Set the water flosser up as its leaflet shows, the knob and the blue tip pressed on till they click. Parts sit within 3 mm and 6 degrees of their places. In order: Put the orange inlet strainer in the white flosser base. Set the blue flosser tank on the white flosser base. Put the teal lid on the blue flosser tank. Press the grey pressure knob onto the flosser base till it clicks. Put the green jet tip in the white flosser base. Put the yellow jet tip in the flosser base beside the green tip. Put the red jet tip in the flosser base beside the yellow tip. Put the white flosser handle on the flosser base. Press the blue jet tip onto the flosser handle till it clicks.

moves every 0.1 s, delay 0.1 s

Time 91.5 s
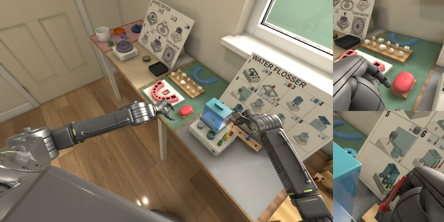C553 R573648349471593521556499583004t512527604i514549605m506538553r492535547l482535543e586611245 L504643357564577499499499400024t513486604i513436605m505463562r492466556l482467550e409601299

R486486476499496500500
R488498477499496500500
R489506480
R492508484500498501500
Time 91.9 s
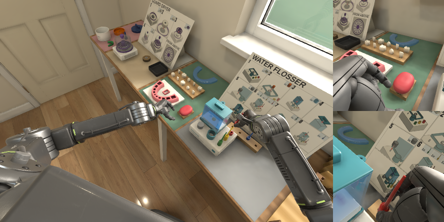C553 R569643343470594519552500585004t512527604i514549605m506538552r492535547l482535542e588611241 L504643357564577499499500400024t513486604i513436605m505463562r492466556l482467550e409601299

R495506490
hold
R499500497
hold
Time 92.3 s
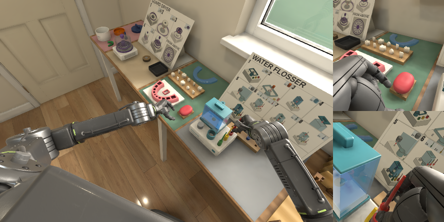C553 R567645339469593518551500586004t512527604i514549605m506538552r492535547l482535542e588613238 L504643357564577499499500400024t513486604i513436605m505463562r492466556l482467550e409602299

Rt502513496r499501500
hold
R499501499
R499502499499500500500
R499504499
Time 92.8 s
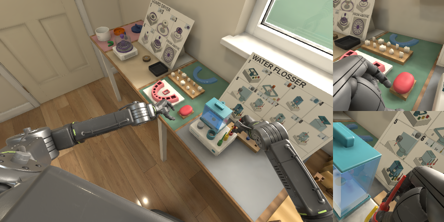C553 R567645339469593518551500586004t513527604i514549605m506538552r491536547l482535542e588613237 L504643357564577499499500400024t513486604i513436605m505463562r492466556l482467550e409602299

R499505499
R500507499
R500507499
R500507499
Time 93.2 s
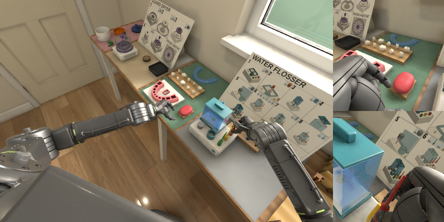C553 R567647339469594517551501586004t513527604i514549605m506538552r491536547l482535542e587613237 L504643357564577499499500400024t513486604i513436605m505463562r492466556l482467550e409602299

R500507499
R500507499
R500507499
R500505499
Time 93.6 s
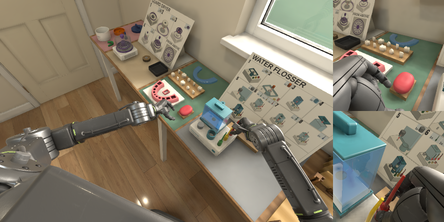C553 R567650339469594517551501586003t513527604i514549605m506538552r491536547l482535542e587614237 L504643357564577499499500400024t513486604i513436605m505463562r492466556l482467550e409602299

hold
hold
R500500499t502510497i501491497
R500499499t501504499i501497499
Rt500499500i500501500
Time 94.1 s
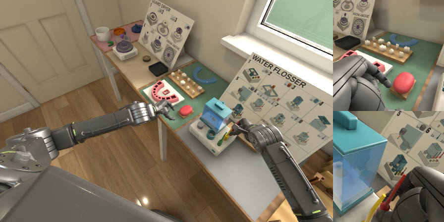C553 R567650339469593517551501586003t513528604i513550605m506538552r491536547l482535542e586614237 L504643357564577499499500400024t513486604i513436605m505463562r492466556l482467550e409602299

Ri500501500
Rt500498500i500501500
R501498499t500498500i500502500
R504492497t500495500i500505500m500500501r500500501l500500501
R508483495t500498500i499503500m500499503r500499502l500499502
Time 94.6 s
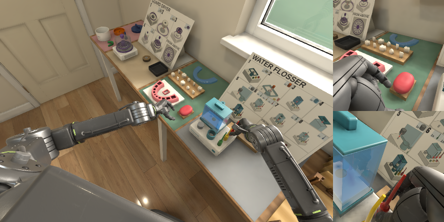C553 R567650339469594517551501586008t513525604i514553605m506538552r491536547l482535542e587613237 L504643357564577499499500400024t513486604i513436605m505463562r492466556l482467550e409602299

R513471493t500493500i499507500m500499506r500499503l501498503
R515461494t500493500i499508500m500499506r500500503l501497503
R514455500500498500500r500499504l500499504
R510454509500496500500m500500504r500500503l500500503
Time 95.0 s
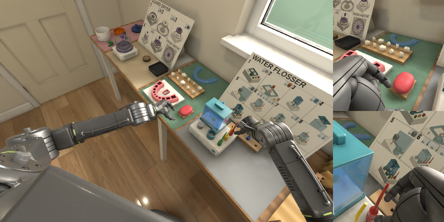C553 R570643338469594518551501586016t513519604i513559605m506536558r491535550l482533545e590612236 L504643357564577499499500400024t513486604i513436605m505463562r492466556l482467550e409602299

R505458522500492499500l500500502
R501465534500490499500m500500503r500500502l501500501e505478539
R497477541500488499500l500500501
R495491544500489499500l500500502
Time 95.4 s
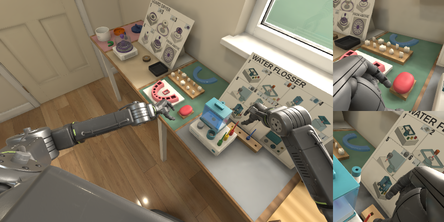C553 R573629343469594515545501589021t512516604i512563605m506536562r491535553l482533548e593606244 L504643357564577499499500400024t513486604i513436605m505463562r492466556l482467550e409602299

R490507546500492499500
R486519546r500499501
R485524541
R485523533
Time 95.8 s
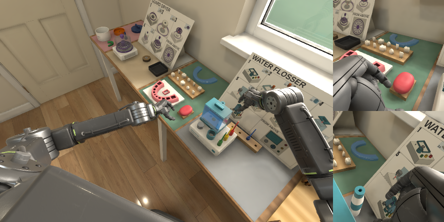C553 R570629358468594511536501593021t512516604i512563605m506536563r491534555l482533550e589601257 L504643357564577499499500400024t513486604i513436605m505463562r492466556l482467550e409602299

R489518524
R492513515
R495508508
R498504503501500500500
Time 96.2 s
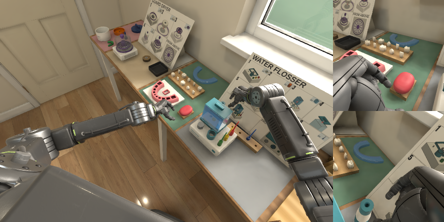C553 R567636367468594511535501594021t512516604i512563605m506536563r491534555l482533550e582600265 L504643357564577499499500400024t513486604i513436605m505463562r492466556l482467550e409602298

R499501500
hold
hold
R497506499
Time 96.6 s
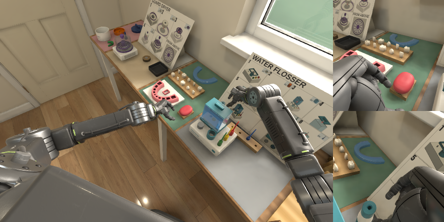C553 R566637369468594512535500594021t512516604i512563605m506536563r491534555l482533550e581600266 L504643357564577499499500400024t513486604i513436605m505463562r492466556l482467550e409602298

R493511501
R490516502
R489516503
R490513503
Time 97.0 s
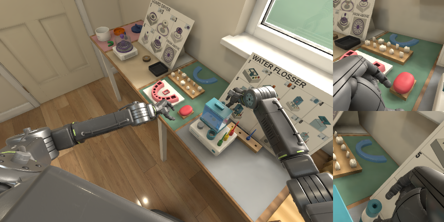C553 R563641370468594512535500594021t512516604i512563605m506536563r491534555l482533550e578601267 L504643357564577499499500400024t513486604i513436605m505463562r492466556l482467550e409602299

R492509502t500502500i500497500
R495505501t500505500i500494500
hold
R499501499t500504500i500494500
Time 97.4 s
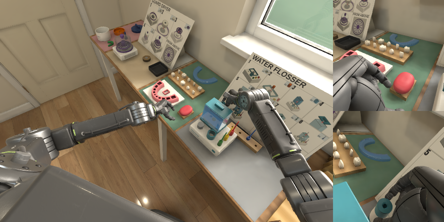C553 R561644370468594512535500594017t513518604i512560606m506536563r491534555l482533550e577601268 L504643357564577499499500400024t513486604i513436605m505463562r492466556l482467550e409602298

Rt500504500i500494500
Ri500494500
Rt500504500i501494500
Rt500501500i500498499
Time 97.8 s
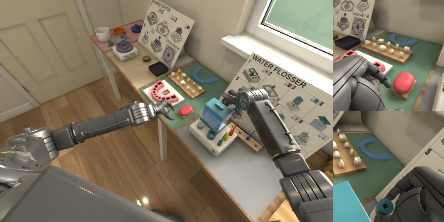C553 R561644371468594512535500594010t513522604i513554606m506536563r491534555l482533550e576601268 L504643357564577499499500400024t513486604i513436605m505463562r492466556l482467550e409602298

Rt500505499i501494498m500500499l501500499
Rt501510497i502490496m500500497r500500498l501500498
Rt501512496i502488496
Rt501512497m500500497r500500497l501500498
Rm500500497l501500498
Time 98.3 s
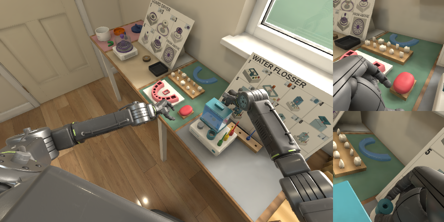C553 R561644370468594512535500594009t513523604i513552605m506536560r491534554l482533549e576601268 L504643357564577499499500400024t513486604i513436605m505463562r492466556l482467550e409602298

R500494498r500500498
R500486498m500500497r500500498l500500498
R500472498
R500457497m500500497r500500498l500500498
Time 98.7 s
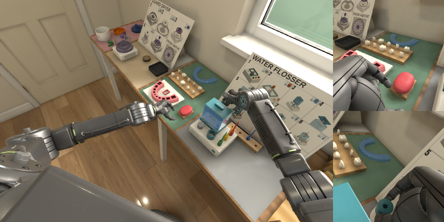C553 R561642370468594512535500594009t513523604i513552605m506537557r492534551l482533546e577601268 L504643357564577499499500400024t513486604i513436605m505463562r492466556l482467550e409602298

R499444496500496500500
R498435496500489500500m500500498r500501498l500501498
R497430494500483500500
R495428492500479500500
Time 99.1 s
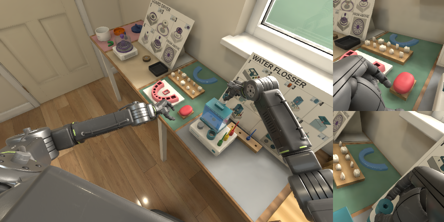C553 R561628370468594511532500595009t513523604i513552605m506537554r492534550l482533545e580598269 L504643357564577499499500400024t513486604i513436605m505463562r492466556l482467550e409602298

R492430487500479500500m500501499r500501498l500501499e522467510
R487434481500479500500e528462507
R481446473500480500500e532463500
R477460466500481501500e531469494
